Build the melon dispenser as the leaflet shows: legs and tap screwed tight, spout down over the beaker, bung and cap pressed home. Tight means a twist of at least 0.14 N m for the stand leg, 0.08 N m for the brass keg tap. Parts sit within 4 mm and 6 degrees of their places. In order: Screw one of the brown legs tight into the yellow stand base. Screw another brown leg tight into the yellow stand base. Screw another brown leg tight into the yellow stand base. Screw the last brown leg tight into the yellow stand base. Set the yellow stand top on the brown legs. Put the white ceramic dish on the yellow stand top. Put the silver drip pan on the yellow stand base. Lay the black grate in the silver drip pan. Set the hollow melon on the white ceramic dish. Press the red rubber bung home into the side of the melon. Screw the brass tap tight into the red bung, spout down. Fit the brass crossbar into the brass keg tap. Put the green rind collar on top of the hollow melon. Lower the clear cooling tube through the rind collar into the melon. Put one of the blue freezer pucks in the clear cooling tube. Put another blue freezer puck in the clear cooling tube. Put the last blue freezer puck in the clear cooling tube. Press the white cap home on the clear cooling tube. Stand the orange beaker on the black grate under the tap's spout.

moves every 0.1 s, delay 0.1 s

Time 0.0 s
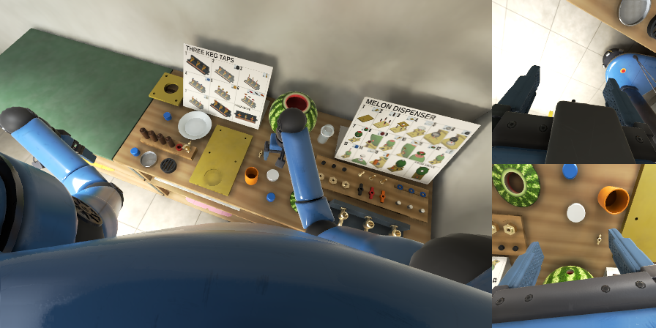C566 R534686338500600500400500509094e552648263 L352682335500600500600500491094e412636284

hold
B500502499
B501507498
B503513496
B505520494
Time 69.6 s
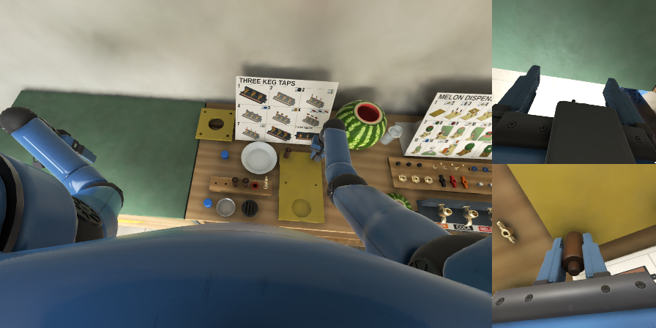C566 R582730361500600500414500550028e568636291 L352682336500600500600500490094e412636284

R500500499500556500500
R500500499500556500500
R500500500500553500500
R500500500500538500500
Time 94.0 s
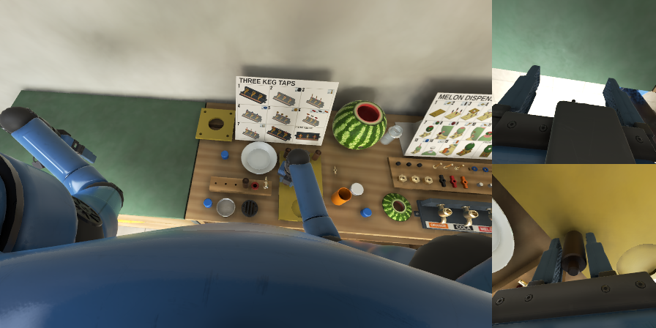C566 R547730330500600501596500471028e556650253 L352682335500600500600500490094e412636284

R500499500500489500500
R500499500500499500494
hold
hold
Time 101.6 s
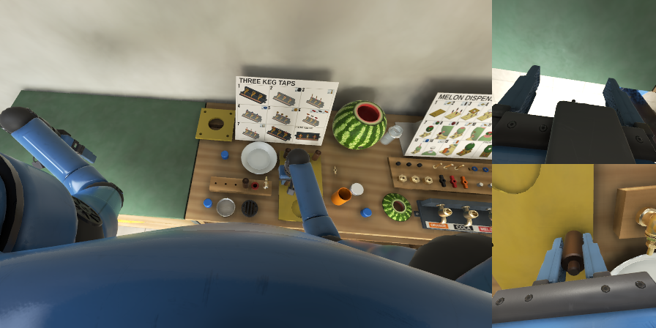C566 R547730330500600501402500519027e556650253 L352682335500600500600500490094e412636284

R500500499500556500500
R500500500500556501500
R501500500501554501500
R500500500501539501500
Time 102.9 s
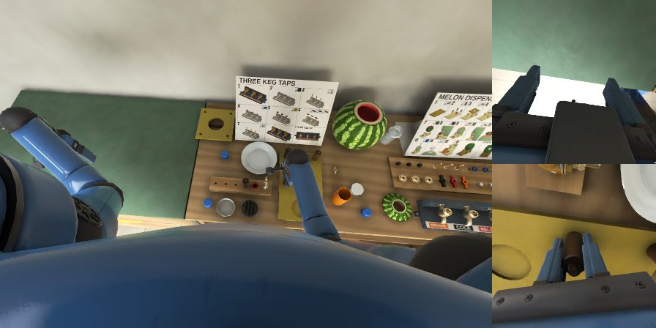C566 R547730330501600501476500597034e556650253 L352682335500600500600500490094e412636284

hold
hold
hold
hold
R500491500
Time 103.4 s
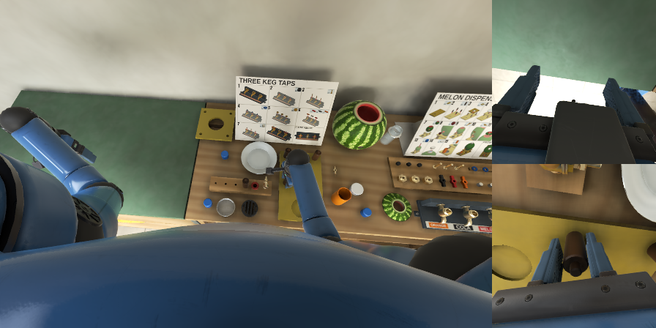C566 R547730330500600501476499597036e556650253 L352682335500600500600500490094e412636284

R500481500
R500475500
R500472500500499500500
R499471500499495500500
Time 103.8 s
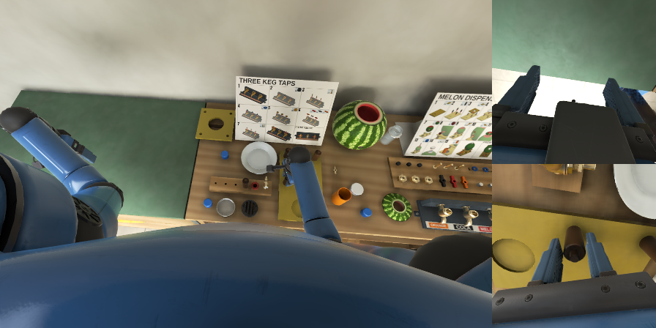C566 R547722330500600501476499597036e556651251 L352682335500600500600500490094e412636284

R497472499499488500500
R490476499499476499500
R483480498498465498520
R478483498498459498500
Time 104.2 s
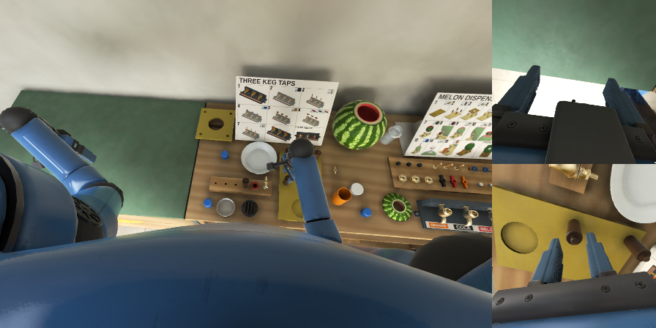C566 R543710330501600500450500587036e555651251 L352682335500600500600500490094e412636284

R474487497498457499500
R472489498499456500500
R470491500500455501500
R470493500500455501500
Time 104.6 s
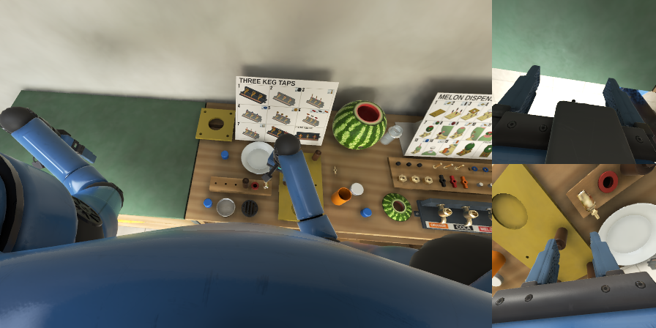C566 R532704329503600500407502536056e554650253 L352682335500600500600500490094e412636284

R471494500501456501500
R473494499501456500500
R473495498501456498500
R472498497500455498500
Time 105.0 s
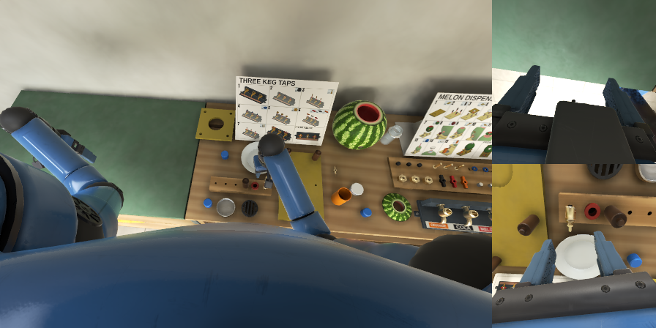C566 R519702329502600503405503469056e551650255 L352682335500600500600500490094e412636284

R471501496498456499500
R473505496497459501500
R476508496497462502500
R483510497498471501500
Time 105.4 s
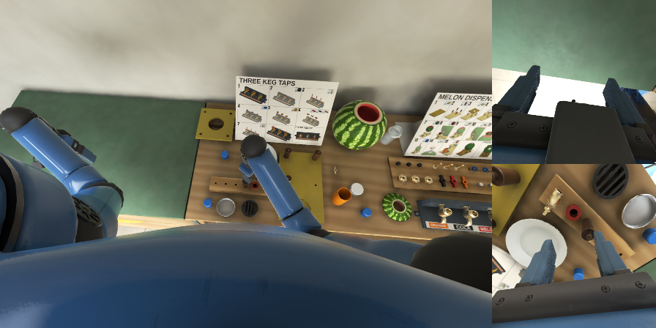C566 R506703327501600501444502417056e547649258 L352682335500600500600500490094e412636284

R490510498499481501500
R496507498500490501500
hold
hold
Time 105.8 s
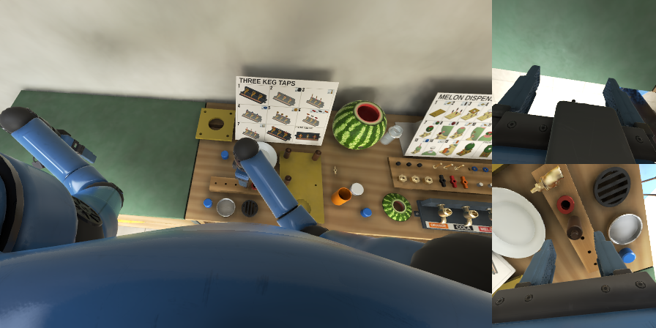C566 R502707326500600500467500406056e546649259 L352682335500600500600500490094e412636284

hold
hold
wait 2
R500501500
hold
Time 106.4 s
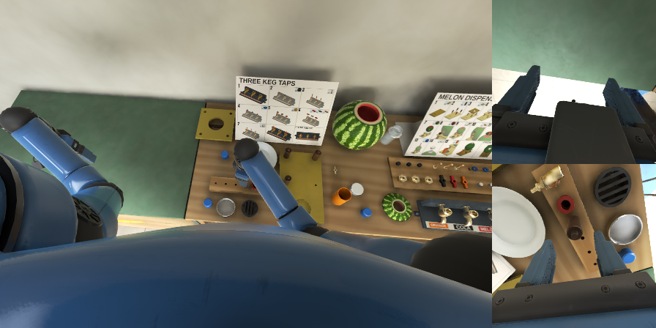C566 R503707326500600500467500406056e546649259 L352682335500600500600500490094e412636284

hold
hold
R500509500499500500500
R499519500
R499525500
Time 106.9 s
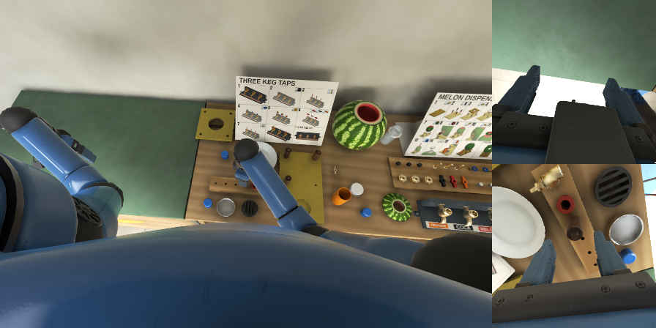C566 R502709326500600500467500406056e546649259 L352682335500600500600500490094e412636284

R500528500
R500527500
R500523500
R500518500
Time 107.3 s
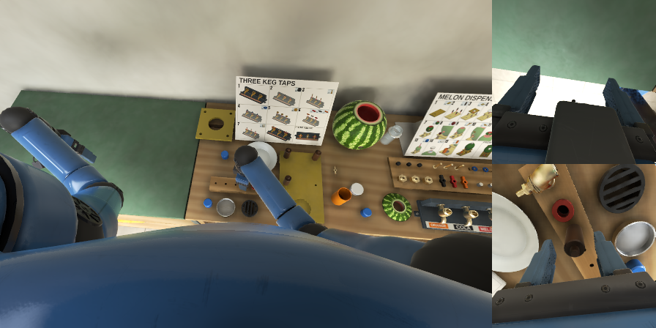C566 R502721326500600499467499406056e545648261 L352682335500600500600500490094e412636284

R500512499
R500506499
hold
hold
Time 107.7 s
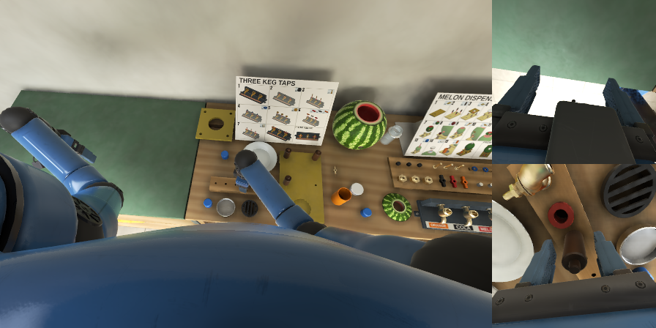C566 R502727326500600499467499406056e544648261 L352682335500600500600500490094e412636284

R501500500500501500467
hold
hold
hold
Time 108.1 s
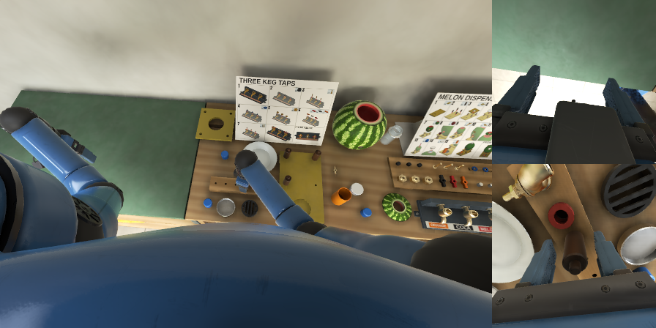C566 R502727326500600499466499406055e544648262 L352682335500600500600500490094e412636284

hold
hold
hold
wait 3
R500491500
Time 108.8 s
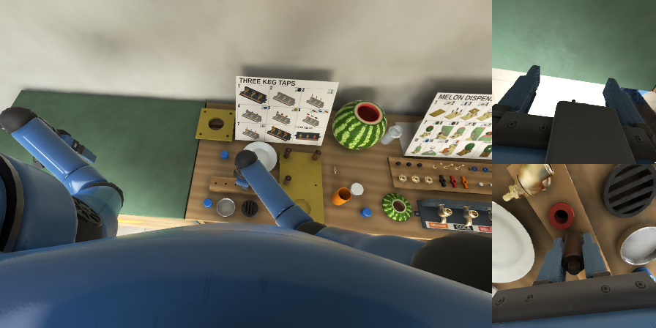C566 R502727326500600499466499406027e544648262 L352682335500600500600500490094e412636284

R500483500500499500500
R502479502500494500500
R505478505500488500500
R514476512499480501500
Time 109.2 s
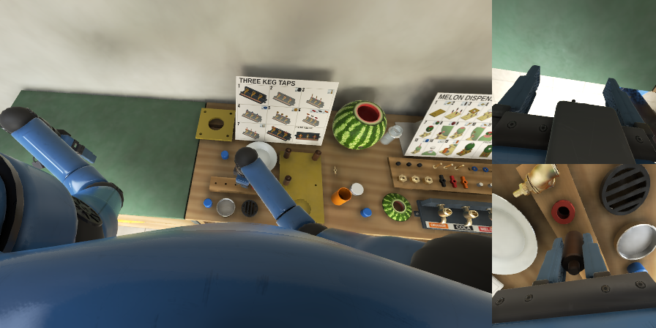C566 R503721326500600500470499405027e545648260 L352682335500600500600500490094e412636284

R524475519499474501500
R534476522499473501500
R543479521499474502500
R551484516500478502500
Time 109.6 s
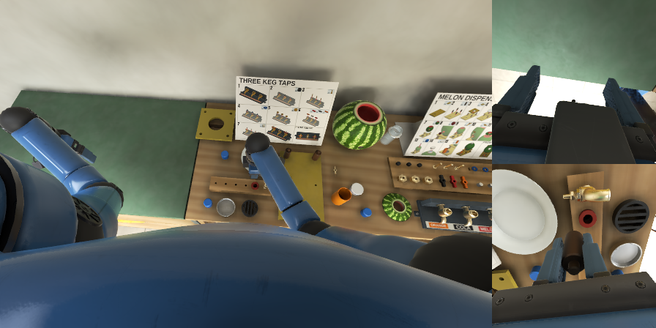C566 R515709335498600498510498401027e549648263 L352682335500600500600500490094e412636284

R556488511501482501500
R558491504501482499500
R559493498502480498500
R558498493502476497500
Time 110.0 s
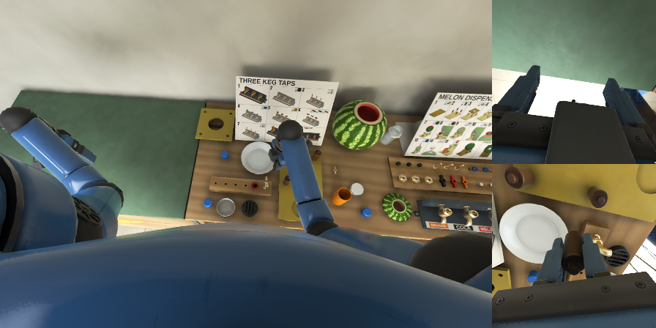C566 R537704339496600498536499407027e553649262 L352682335500600500600500490094e412636284

R556503490502473496500
R554512486502473496500
R551519483501475497500
R544524482500479499500
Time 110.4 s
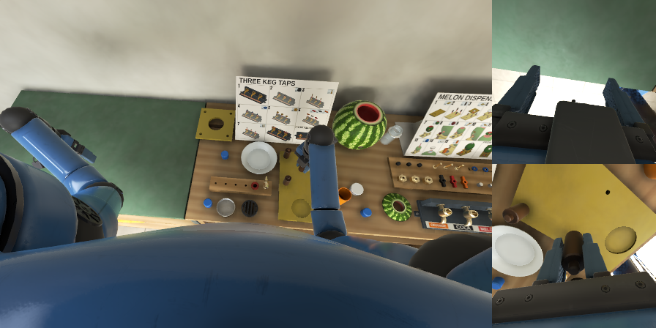C566 R565706334501600500572500430027e558650253 L352682335500600500600500490094e412636284

R536526482499483500500
R524523487499486500500
R512518492500489500500
R504510496
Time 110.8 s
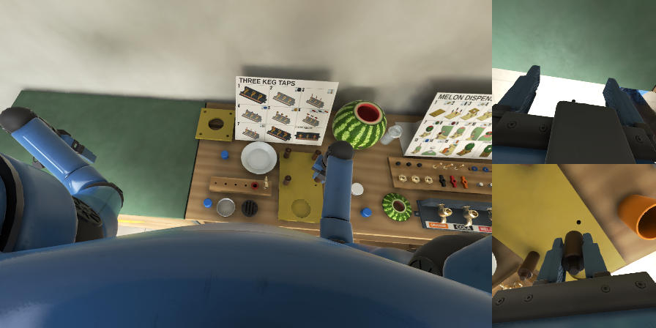C566 R578717328500600500587499450027e559651250 L352682335500600500600500490094e412636284

hold
R500500500
R500500500
R501502500
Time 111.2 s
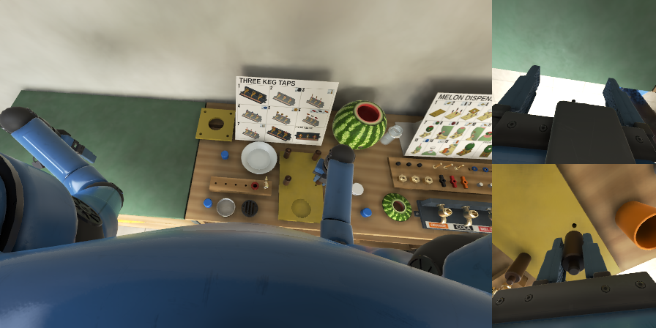C566 R579718327501600500588499453027e559651250 L352682335500600500600500490094e412636284

R502509500
R503516500500499499500
R502517500
R501514500501500500500
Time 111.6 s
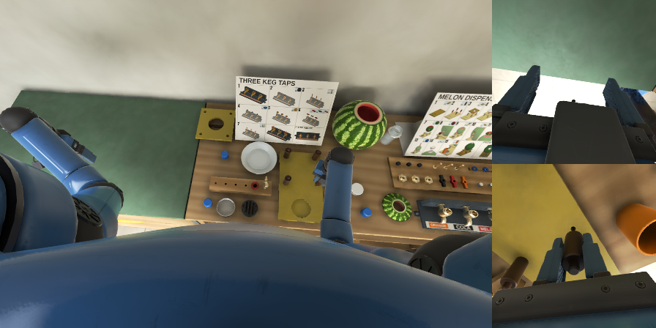C566 R580723327501600500588499453027e560650251 L352682335500600500600500490094e412636284

R500507499
hold
hold
R500500500
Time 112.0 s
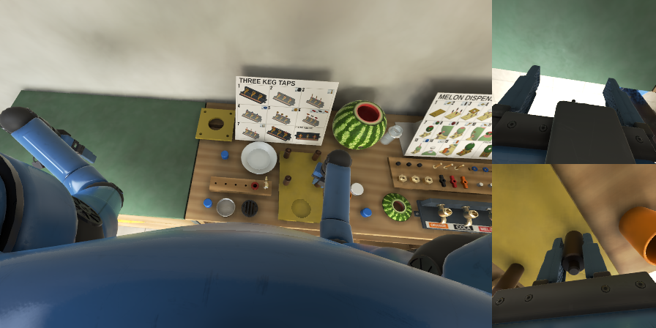C566 R580726327501600501588499453027e560650251 L352682335500600500600500490094e412636284

hold
hold
R500500500
R500503500
R500506499
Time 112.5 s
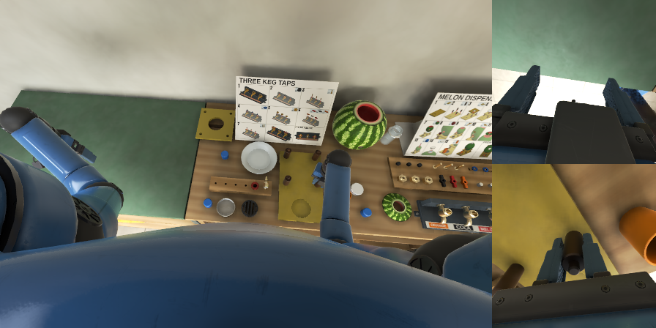C566 R580727327501600501588499453027e560650251 L352682335500600500600500490094e412636284

R500507499
R500509499
R500509499499500500500
hold
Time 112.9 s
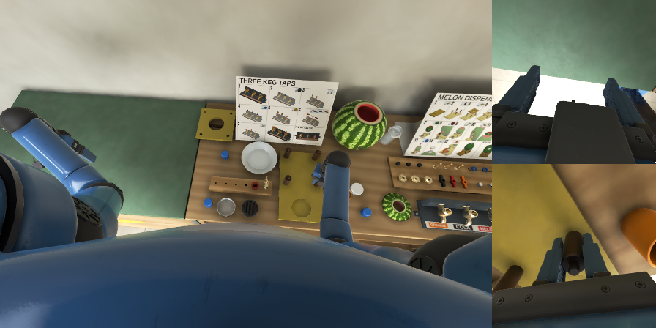C566 R580728328501600501588499453027e560650252 L352683336500600500600500490094e413636285

R501502499
hold
R501501499500504500500
R501501499500525500500
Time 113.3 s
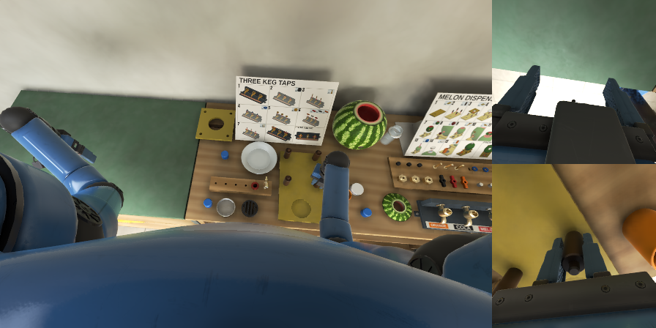C566 R580729327501600501588499452027e560650252 L352682335500600500600500490094e412636284

R501501499500547500500
R501501499500557500500
R501501499500559500500
R501501499501559500500
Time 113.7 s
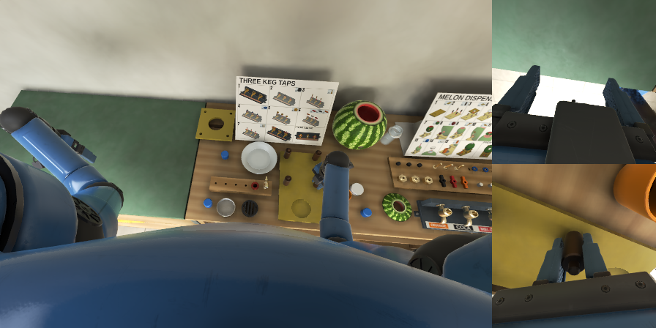C566 R580729327501600500526500403027e560650252 L352682335500600500600500490094e412636284

R501501499501558499500
R501501499501559500500
R501501499501559500500
R501501499501558500500
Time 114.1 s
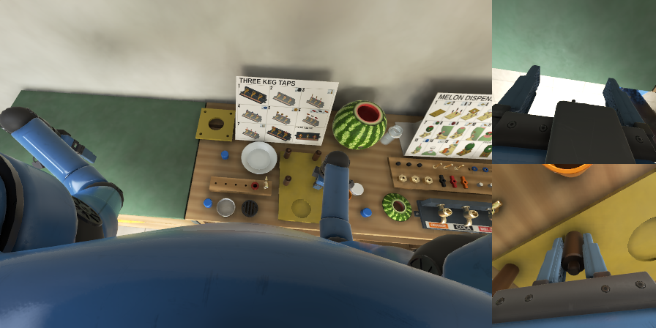C566 R580729327501600500450500413027e560650252 L352682335500600500600500490094e412636284

R501501499501559500500
R501501499501559500500
R501501499501559499500
R501501499501559499500
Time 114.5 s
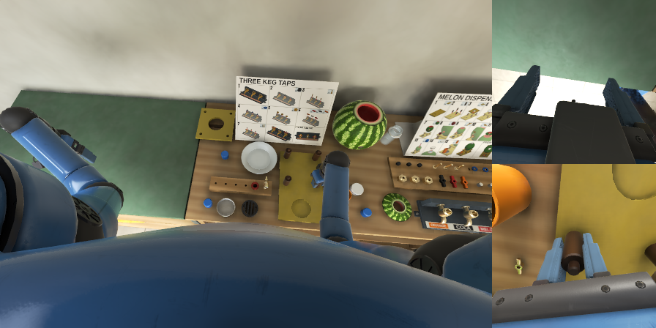C566 R580729327501600500400501496027e560650252 L352682335500600500600500490094e412636284

R501501499501559499500
R501501499501559499500
R501501499501559499500
R501501499501558499500
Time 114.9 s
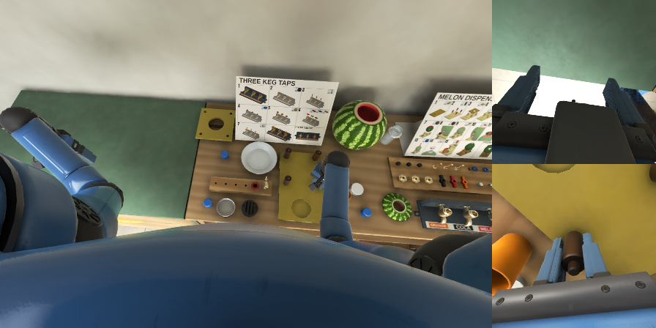C566 R580729327501600500426501568027e560650252 L352682335500600500600500490094e412636284

R501501499501558499500
R501501499501559500500
R501501499501559500500
R501501499501559500500
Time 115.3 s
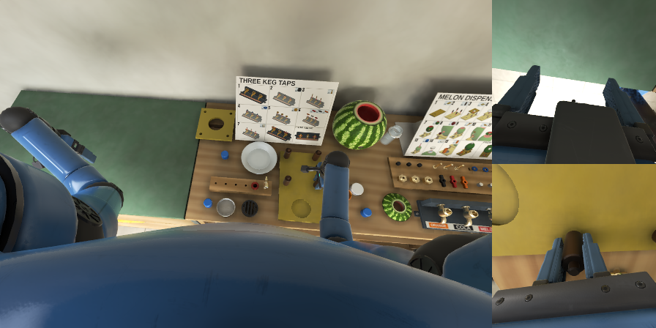C566 R580730327501600500517500598027e560650252 L352682335500600500600500490094e412636284

R501501499501559500500
R501501499501559500500
R501501499501559499515
R501501499501559499509
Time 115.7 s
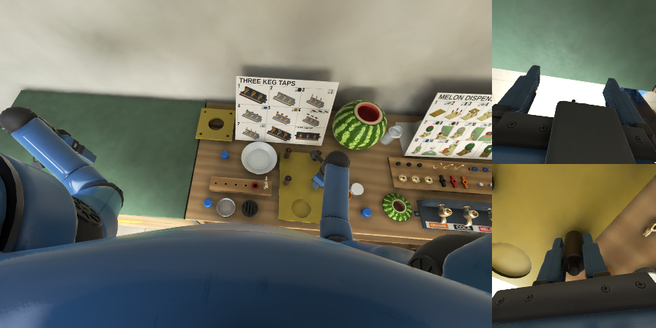C566 R580730327501600499588499548027e560650252 L352682335500600500600500490094e412636284

R501501499501554500500
R501500500501533500500
R500500500501507499500
R500500500500477499500
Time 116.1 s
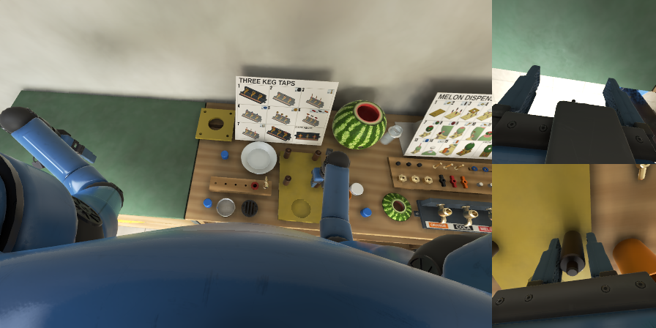C566 R580730327501600500600499500036e560650252 L352682335500600500600500490094e412636284

R500499500499453500500
R500499500499444500500
R500500500500442500500
R500500500500442500500
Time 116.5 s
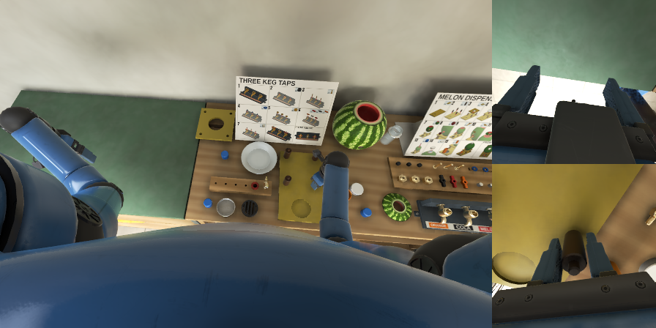C566 R580730327501600500570499571036e560650252 L352682335500600500600500490094e412636284

R501500500499442500500
R500500500499442500500
R500499500499442500500
R500499500499442500500
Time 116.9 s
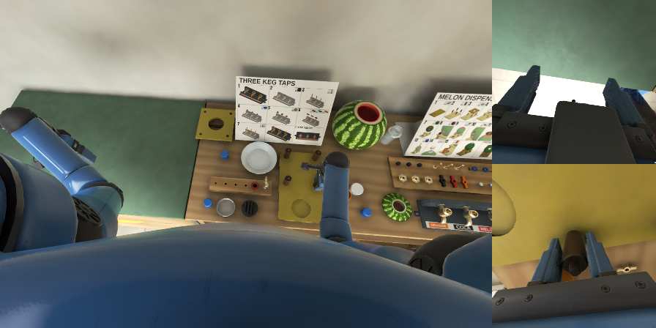C566 R580730327501600500488500599036e560650252 L352682335500600500600500490094e412636284

R500500500499442500500
R500500500499441500500
R500500500499442500500
R500500500499442500500
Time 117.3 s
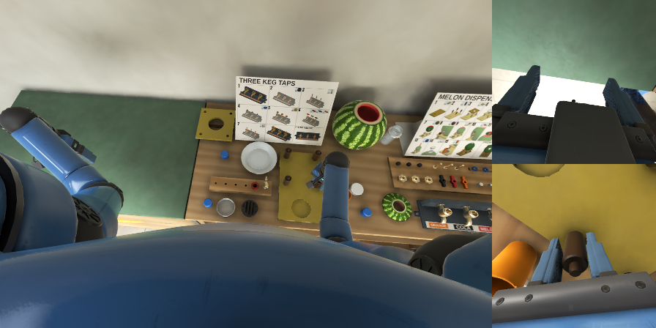C566 R580730327501600500415501553036e560650252 L352682335500600500600500490094e412636284

R500500500499442500500
R500500500499442500500
R500500500499442500500
R500499500500442500500
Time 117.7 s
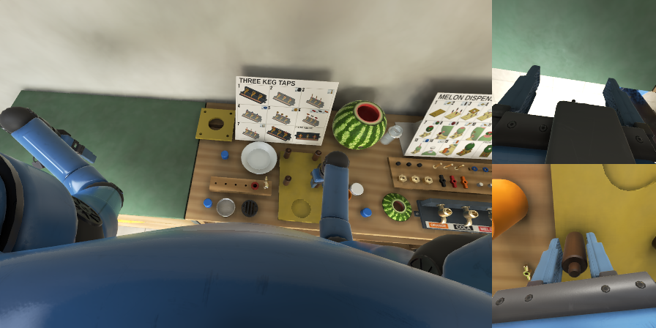C566 R580730327501600500406501467036e560650252 L352682335500600500600500490094e412636284

R500499499500442500500
R500500499499441500500
R500500500499442500500
R500500500499442500500
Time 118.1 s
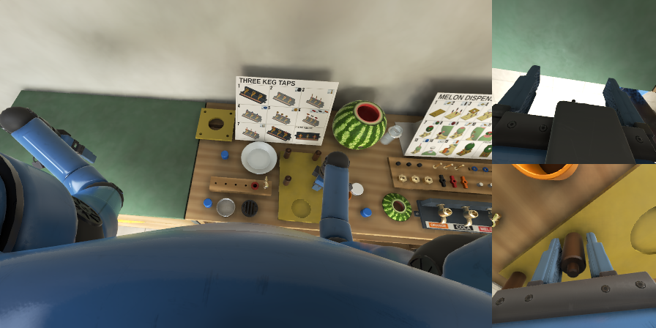C566 R580730327501600500468500405036e560650252 L352682335500600500600500490094e412636284

R500500500499442500500
R500500500500442500500
R500500500500442500486
R501499500499442500500
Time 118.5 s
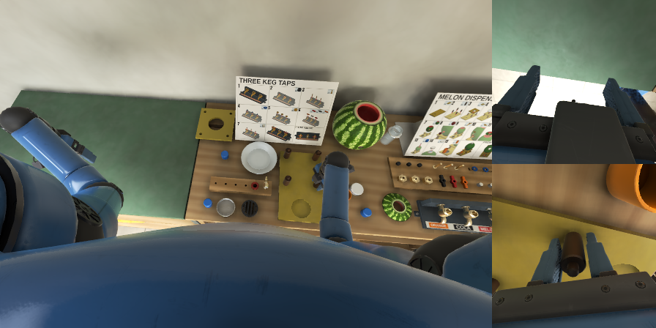C566 R580730327501600500544500410036e560650252 L352682335500600500600500490094e412636284

R501499500499446500500
R500500500500467500500
R500500499500489500500
hold
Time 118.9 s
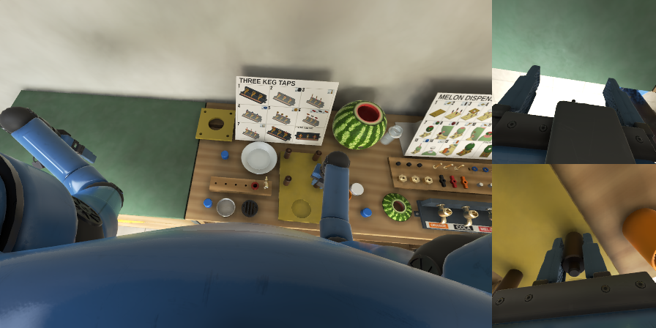C566 R580730327501600500589499454027e560650252 L352682335500600500600500490094e412636284

R500500499500500499494
hold
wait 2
R500500499500504500500
R500500499500525500500
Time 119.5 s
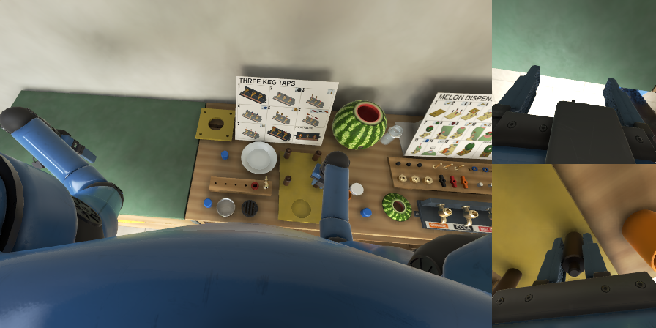C566 R580730327501600500588499452027e560650252 L352682335500600500600500490094e412636284

R500500499500548500500
R500500499500557500500
R500500499501558500500
R500500499501558500500
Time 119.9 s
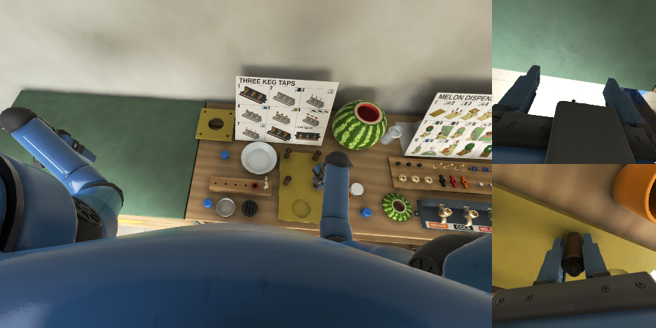C566 R580730327501600500537500407027e560650252 L352682335500600500600500490094e412636284

R500500499501558500500
R500500500501558500500
R500500500501558500500
R500500500501558499500
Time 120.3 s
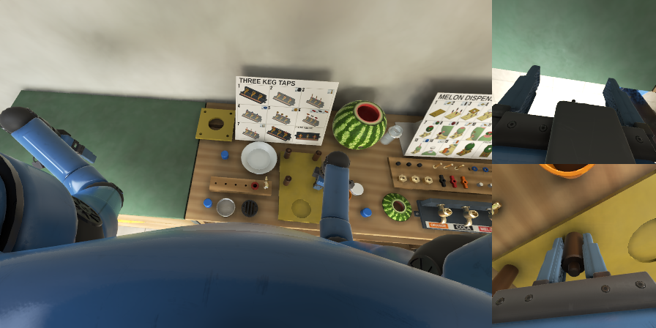C566 R580730327501600500441500419027e560650252 L352682335500600500600500490094e412636284

R500500500501558499500
R500500500501558499500
R500500500501559499500
R501500500502559499500
